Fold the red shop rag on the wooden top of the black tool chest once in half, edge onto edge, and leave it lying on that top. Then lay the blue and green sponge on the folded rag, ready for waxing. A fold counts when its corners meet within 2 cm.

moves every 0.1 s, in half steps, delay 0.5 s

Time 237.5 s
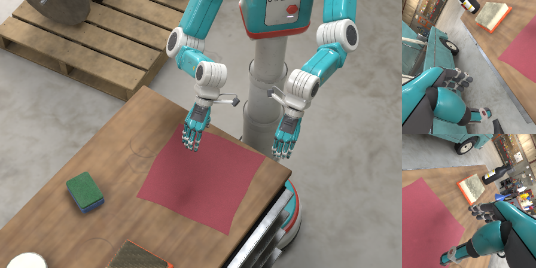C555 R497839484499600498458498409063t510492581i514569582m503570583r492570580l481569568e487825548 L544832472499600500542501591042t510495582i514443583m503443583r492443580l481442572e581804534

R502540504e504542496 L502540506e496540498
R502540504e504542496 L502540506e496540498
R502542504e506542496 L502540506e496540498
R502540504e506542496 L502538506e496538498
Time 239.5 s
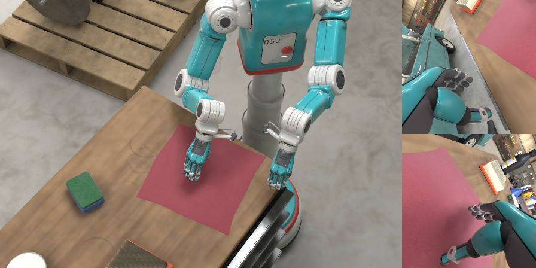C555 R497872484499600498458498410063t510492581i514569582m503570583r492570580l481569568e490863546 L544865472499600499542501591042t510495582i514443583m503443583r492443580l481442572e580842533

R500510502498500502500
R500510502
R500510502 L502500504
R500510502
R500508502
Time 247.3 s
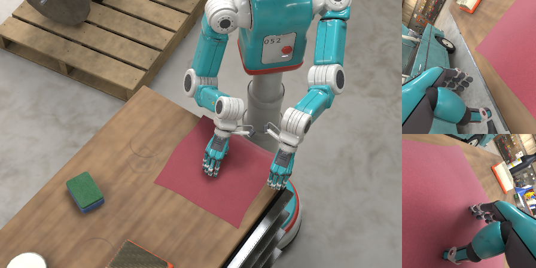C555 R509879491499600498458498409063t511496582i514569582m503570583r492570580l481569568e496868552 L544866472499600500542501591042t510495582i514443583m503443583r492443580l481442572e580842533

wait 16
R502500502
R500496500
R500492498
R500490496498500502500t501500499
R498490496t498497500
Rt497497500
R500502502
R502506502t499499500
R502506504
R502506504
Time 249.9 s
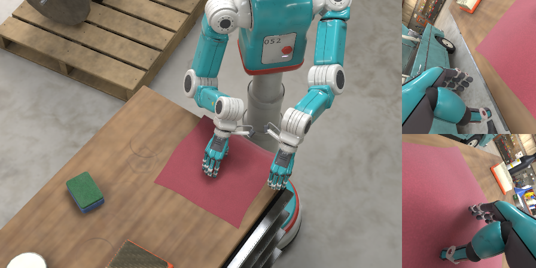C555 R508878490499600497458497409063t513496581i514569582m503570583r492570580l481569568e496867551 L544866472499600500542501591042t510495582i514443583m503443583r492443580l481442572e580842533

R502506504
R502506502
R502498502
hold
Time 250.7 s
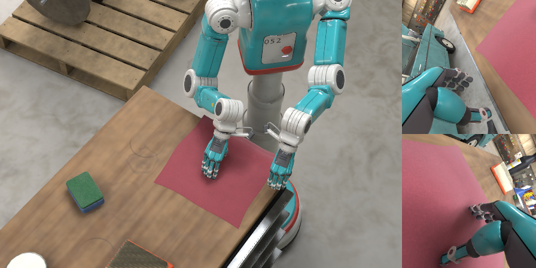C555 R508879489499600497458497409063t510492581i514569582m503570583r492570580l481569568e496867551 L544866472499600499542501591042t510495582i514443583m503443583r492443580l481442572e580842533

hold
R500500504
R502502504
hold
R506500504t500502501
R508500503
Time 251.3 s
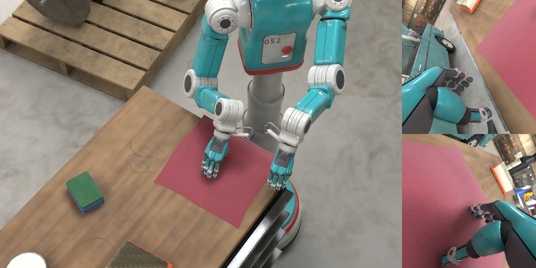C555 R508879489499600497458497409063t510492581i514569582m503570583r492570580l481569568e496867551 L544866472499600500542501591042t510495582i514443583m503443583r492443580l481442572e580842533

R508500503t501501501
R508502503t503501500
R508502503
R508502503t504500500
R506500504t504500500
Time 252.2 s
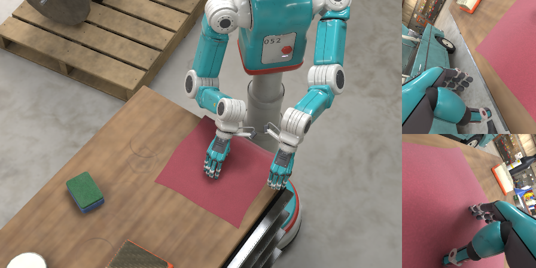C555 R510879489499600497458497409063t508493581i514569582m503570583r492570580l481569568e497868551 L544866472499600500542501591042t510495582i514443583m503443583r492443580l481442572e580842533

Rt503502500
Rt502502501
hold
hold
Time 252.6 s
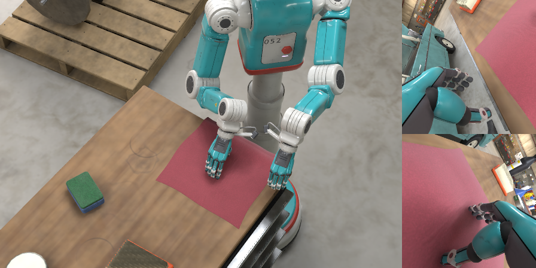C555 R511879490499600497458497409063t510493581i514569582m503570583r492570580l481569568e498868551 L544866472499600500542501591042t510495582i514443583m503443583r492443580l481442572e580842533

Rt501502500
hold
R502492504
R500484504
R500476504500502500500t499500501
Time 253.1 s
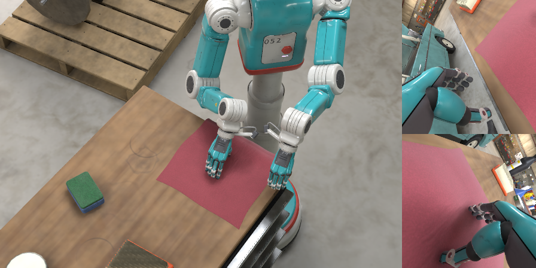C555 R511879490499600497458497409063t511493581i514569582m503570583r492570580l481569568e498868551 L544866472499600500542501591042t510495582i514443583m503443583r492443580l481442572e580842533

R498474506t498504502i500497501m500495500r500495500l500497502 L500500506
R491478511500502500500t498508501i500488501m500488500r500488500l500491504 L494504506500502500500e502492496
R481486517500504500500t499506500m500488500r500488500l500491504 L489508509500506500500e500490496
R468494527500508500500m500495500r500495500l500497501 L481512510500508500500e494490496
R454500534502512500500t500503499i500499499m500497500r500497500l500497501 L471518512500512500500e488492499
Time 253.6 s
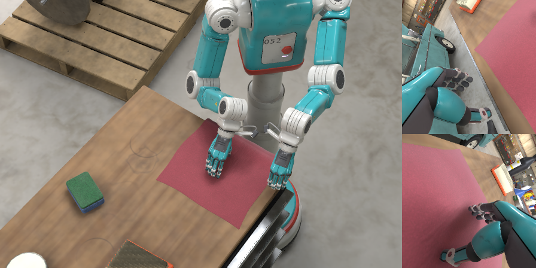C555 R511877490499600497458497409063t512495581i514569582m503570583r492570580l481569568e498867550 L544866472499600500542501591042t510495582i514443583m503443583r492443580l481442572e580842533

R443504543502514500500t500504500 L463524515498514500500e480492498
R437506547502516500500t501519499i500492500m500493500 L457528515498516500500e474488500
R443506543502514500500t500508500i500496500m500498500 L463526513500514500500e474484500
R454504534500512500500t500498500i500501500m500501500 L473518510500510500500e476484498
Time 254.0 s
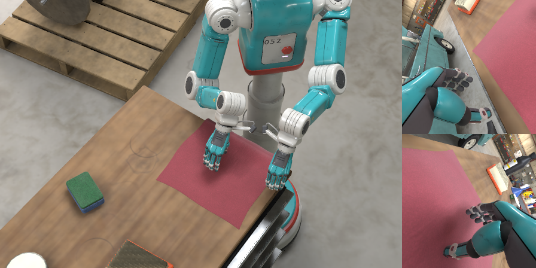C555 R508873491499600498456497410049t510501583i514559584m503560583r492560580l481561571e497867550 L542867473500600500544500590042t510495582i514443583m503443583r492443580l481442572e580841533

R475502520i500504500m500503500 L487510509
hold
hold
R502498502
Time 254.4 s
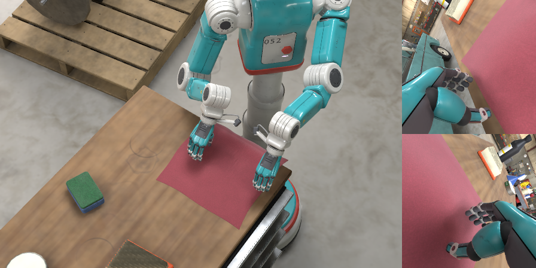C555 R497874499499600499447499415040t510507582i514557583m503557583r492557580l481559572e491867558 L534872475500600499553501585042t510495582i514443583m503443583r492443580l481442572e577840533

hold
R500506502502500500500 L502506506
R500516502 L502516506500502502500
R500520502 L502520504
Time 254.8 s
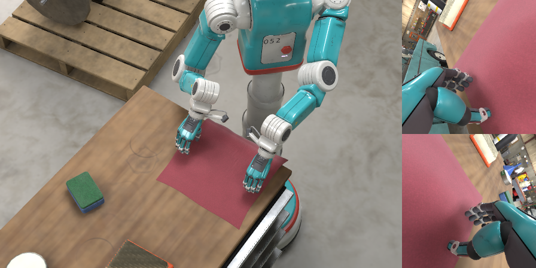C555 R490875504499600499443499418041t510506582i514557583m503557583r492557580l481558572e488868563 L530875476500600499556501583042t510495582i514443583m503443583r492443580l481442572e574839533

R500518502 L502518504
R500512502 L502512506
R502508504 L505508508
Rt499500500
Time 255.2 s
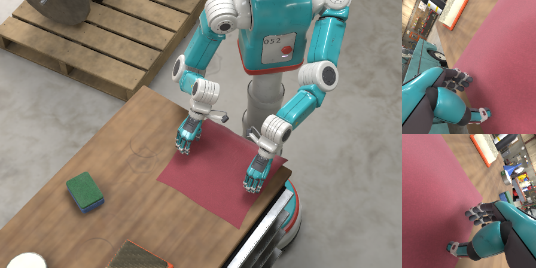C555 R490875503499600500443499418042t510505582i514557583m503557583r492557580l481558572e488868563 L530875476500600499556501583042t510495582i514443583m503443583r492443580l481442572e574839533

R500504502m500499500 L504506504
L502504502t501502500
Rt499499500
R502502502i500499500m500499501 L502504504
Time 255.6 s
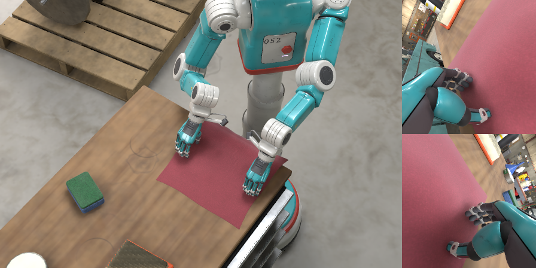C555 R490879503499600500443499418042t510505582i514557583m503558582r492557580l481558572e489868565 L530879476499600499557501582041t509494582i514443583m503443582r492443580l481442572e572839534

Rt499505501i500495500m500495501r500495500l500496500 Lt501496500i500505500m500505500r500505500l500504501
Rt500506500l501495500 Lt500495500l500506500
Rt500505500m500495500r500495500l500495500 L504502506i500505500r500505500
Rt500503500i500495500m500495500r500495500l500496500 Lt500495500i500505500m500505500r500505500l500504500
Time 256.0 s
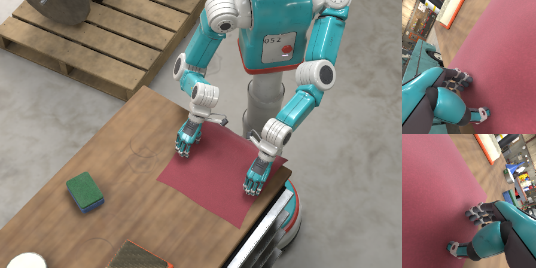C555 R490879503499600500443499418042t510505582i514557583m503557582r492557580l481558572e489868565 L530879476499600500557501582041t510494582i514443583m503443582r492443580l481442572e572839534

Rt500504500i500495500m500495500r500495500l500495500 L502504504t500495500i500505500r500505500l500505500
Rt500505500i500495500m500495500r500495500l500495500 Lt500495500i500505500m500504500r500505500l500506500
Ri500494500m500495500r500495500l500495500 Lt501499500i500505500m500504500r500505500
Ri500494500m500495500r500495500l500495500 Li500505500m500504500r500506500l500505500
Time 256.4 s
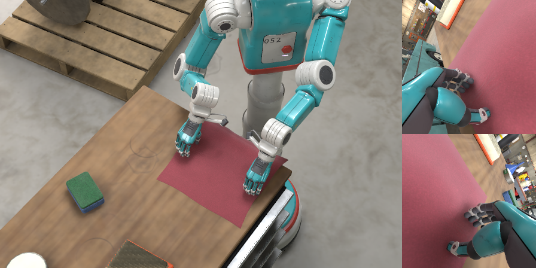C555 R490878503499600500443499418036t510507582i514553583m503554583r492553580l482554572e489868564 L530879476499600500557501582037t510494582i514447583m503447582r492447580l482447572e572839534

Rt500505500i500494500m500495500r500495500l500495500 Li500505500m500504500r500506500l500505500
Rt500505500i500493500m500495500r500495500l500495500 L504502504i500506500m500504500r500506500l500505500
Rt500506500i500493500m500495500r500495500l500495500 Lm500504500r500506500l501505500
Rt500506500i500493499m500495500r500494500l500494500 L504504506t500499500i500506499m500504500r500506500l501505500
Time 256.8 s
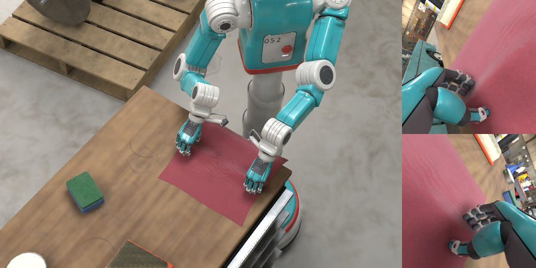C555 R490878503499600500443499418030t510508582i514548583m503549583r492547580l482548572e489868564 L530879476499600500557501582031t509493582i514451583m503452582r492453580l481453572e572839534

Rt500506500i500492499m500495500r500494500l500494500 Li500507499m500504500r500506500l500505500
Rt500506500i500492499m500495500r500494500l500494500 Lm500504500r500506500l500505500
Rt500507500i500494500m500495500r500494500l501494500 Lm500504500r500506499l500505500
R500502502t500507500i500495500m500495500r500494500l501494500 Li500504500m500504500r500506499l500505500
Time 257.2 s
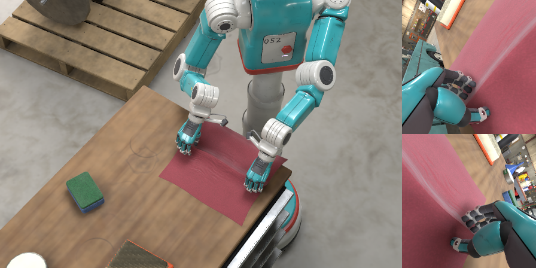C555 R490878503499600499443499418020t510513582i514544584m503543583r492541581l481542572e489868564 L530878475499600499557501582028t510493582i514455583m503457582r492460581l481459572e572839534

Rt500508499i500494499m500495500r500495499 Li500504500m500504500l501505500
Rt501509499i500494498m500495500 Lm500504500
Rt501509499m500495500 L502504504i500504500m500504500
Rt501507498i499498499m500499499 Li500504500m500504501
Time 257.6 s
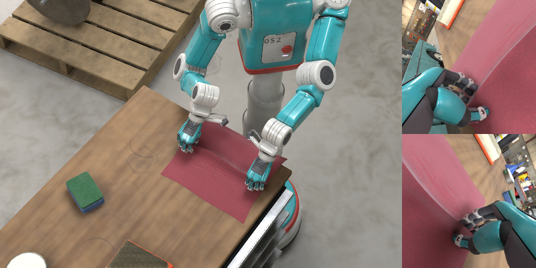C555 R490878503499600500443500418009t509517583i514535583m503537583r492534581l481535572e489868564 L530879476499600499557501582021t510492582i514461582m503462582r492467581l482465572e572839534

Rt502514495i498494497m500497498 Li500504500m500504501
Rt502521492i498490495m501495497 Li500504499m500504501
Rt503523492i499490495m501494498 Lt500491500i500502499m500499500
Lt501484498i499504498m500500499
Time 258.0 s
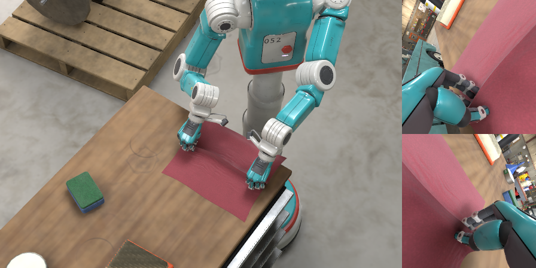C555 R490878503499600500443500418001t509521583i515531582m503532583r491530580l482530572e489868564 L530879476499600500557501582017t510492582i514465582m503466582r491471580l482469572e572839534

Lt501478496i499507497m500502499
R500504502 L502502504t502479495i499506497m500504498
Rm499494497 L502502502t502483496i499505497m500504499
hold
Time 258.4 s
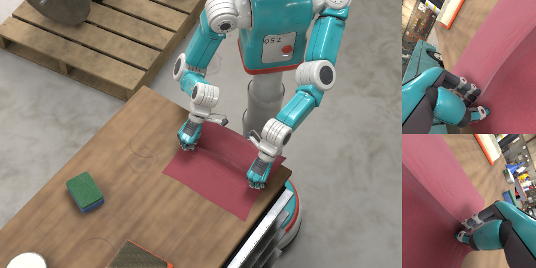C555 R490878503499600500443500418000t509522583i513531582m503531583r491530580l482530572e489868564 L530879476499600499557501582011t510492582i514470582m503472582r492471580l482470572e572839534

Lt501484495i499507496
Rt503521491 Lt501483495m500504498
hold
hold
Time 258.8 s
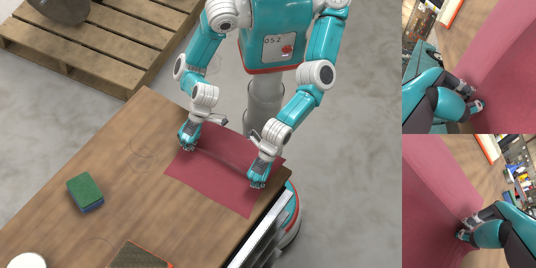C555 R490878503499600500443500418000t509522583i514532582m504531583r491530580l482530572e489868564 L531879476499600500557501582000t510483581i513473580m503472581r492471580l482470572e572839534

hold
hold
R498488496498496500500 L500486502494496502500
R493472490496494502500 L498470498490494505500e522502494
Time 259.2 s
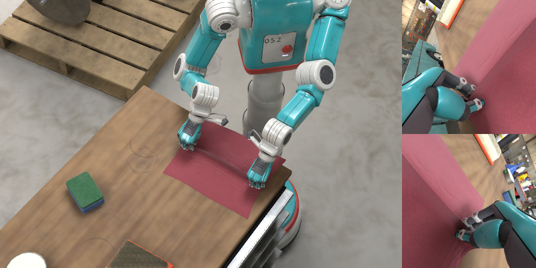C555 R490878503499600500443500418000t509522583i514532583m501531583r491530580l482530572e489868564 L531879476499600500557501582000t510482582i514472581m503473582r492471580l482470572e572839534

R491460489494492502500 L496460496487492507500e525492492
R493452488492492503500 L498454498485492507500e523486490
R489446483492490503500 L496444496483490509500e519480490
R484440473492488505500 L493438492479488512500e513474487
R477438464490488505500 L489438487475488512500e507470489
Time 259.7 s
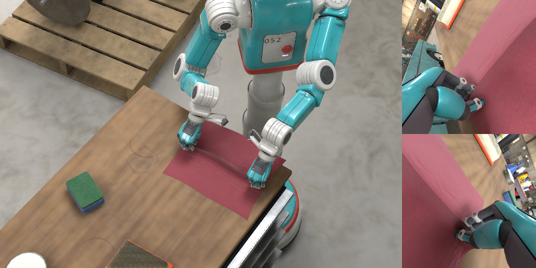C555 R489877502499600499444499417000t509522583i514532582m501531583r491530580l482530572e488867563 L530877475498600497556503583000t510481582i514471581m502472583r492471580l482470572e574840533

R473438456488486505500 L487440483475486512500e499466490
R470440452488486505500 L485442481473486514500e491466491
R470444454488486507500 L485444481473486514500e485466493
R475450460490486505500 L487450483477488512500e482470497
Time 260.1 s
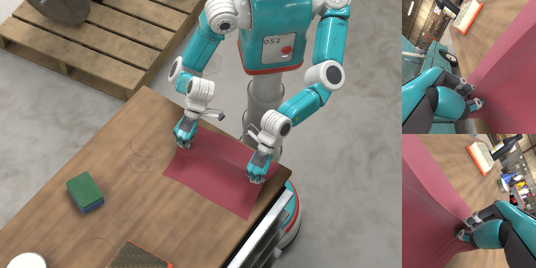C555 R487867498497600494450494414000t509522583i514532582m501531583r491530580l482530572e484864556 L528867473493599485550516585000t510481582i514471581m502472583r492471580l482470572e579836531

R479458467492488505500 L491460489481490510500e482478497
R489476483 L496476496488494507500e486490499
L500490502e490496501
R502498504498500500500
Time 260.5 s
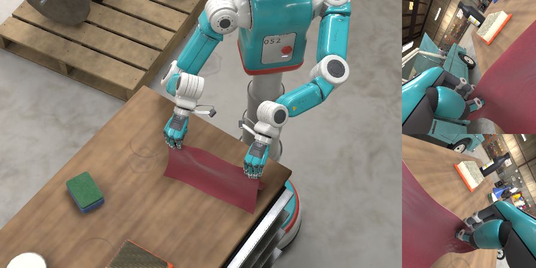C555 R481856489495599487458487410000t509522583i514532582m501531583r491530580l482530572e481859549 L525856468487594469540534585000t510481582i514471581m502472583r492471580l482470572e579831529

hold
R502498504
hold
hold
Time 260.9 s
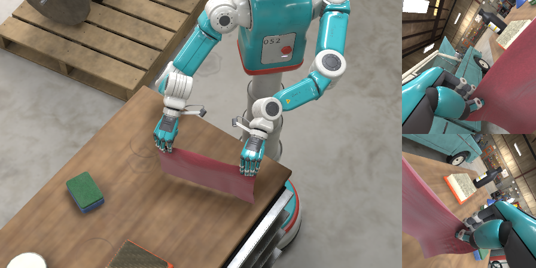C555 R476847481493598482466481408000t509522583i514532582m501531583r491530580l482530572e479853543 L522847464483588455531548582000t510481582i514471581m502472583r492471580l482470572e577826529

hold
hold
hold
hold
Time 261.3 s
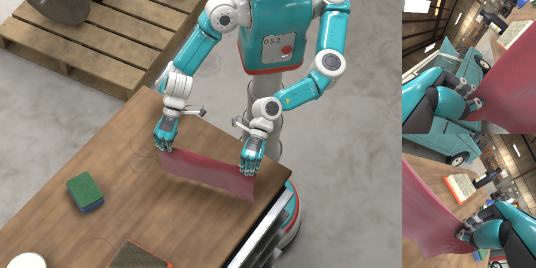C555 R477847482493598481466480408000t509522583i514532582m501531583r491530580l482530572e479853543 L522847465483588455531548582000t510481582i514471581m502472583r492471580l482470572e577826529

hold
hold
hold
hold
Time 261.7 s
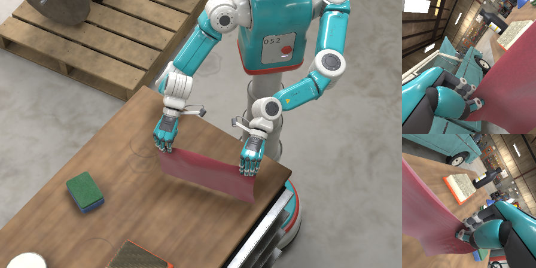C555 R477847482493598481466480408000t509522583i514532582m501531583r491530580l482530572e479853543 L522847464483588455531548582000t510481582i514471581m502472583r492471580l482470572e577826529

hold
hold
hold
hold
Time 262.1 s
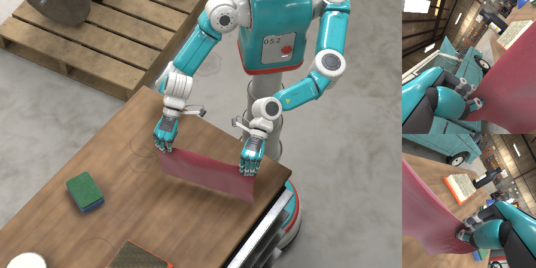C555 R477847482493598481466480408000t509522583i514532582m501531583r491530580l482530572e479853543 L522847464483588455531548582000t510481582i514471581m502472583r492471580l482470572e577826529

hold
hold
R502500504
R505506508 L505506508
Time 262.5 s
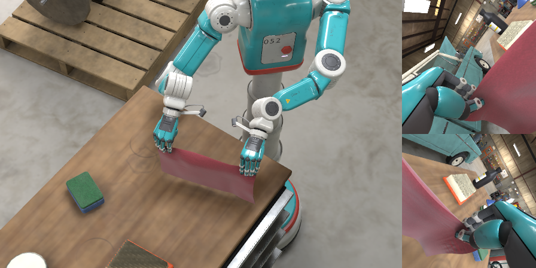C555 R477847482493598481466480408000t509522583i514532582m501531583r491530580l482530572e479853543 L522847464483588455531548582000t510481582i514471581m502472583r492471580l482470572e577826529

R507512512 L507514513
R507516513 L509518515e510506499
R507516515502500500500 L509516517
R507514515 L509514517
R507512517504500500500 L508514519
R508512519 L508514521
R510514519504500498500 L510514521
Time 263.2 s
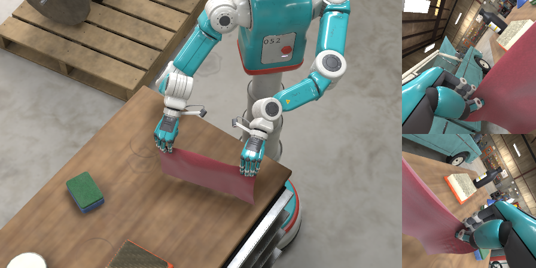C555 R477849483493598481466480408000t509522583i514532582m501531583r491530580l482530572e479855545 L523849466483588455531548582000t510481582i514471581m502472583r492471580l482470572e579827529

R510518525506500498500 L512518525
R512524531506500498500 L512524531
R513530535506500498500 L513528537
R515534537508500497500 L515532539
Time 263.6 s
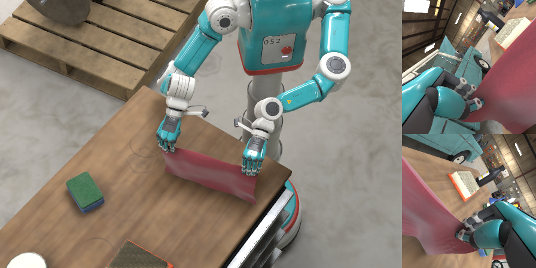C555 R478853486494598483466482408000t509522583i514532582m501531583r491530580l482530572e479857548 L524853468483588455531548582000t510481582i514471581m502472583r492471580l482470572e582829529

R515536539510500497500 L517536541
R517540541510500497500 L517540543
R517542541510500495500 L517540543
R515540541510500495500 L515538543e519522513
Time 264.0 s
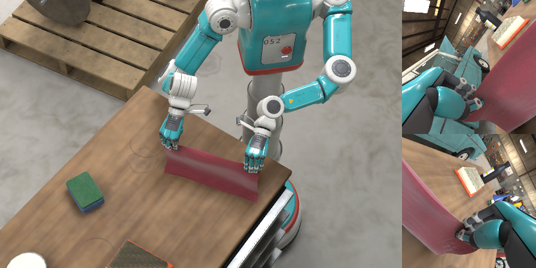C555 R480857490495599486465486407000t509522583i514532582m501531583r491530580l482530572e480859551 L526857473483588455531548582000t510481582i514471581m502472583r492471580l482470572e585832529

R513534535508500497500 L515534537
R510528529506500500500 L512526529
R510522525506500500500 L510520523
R510518521 L508518521
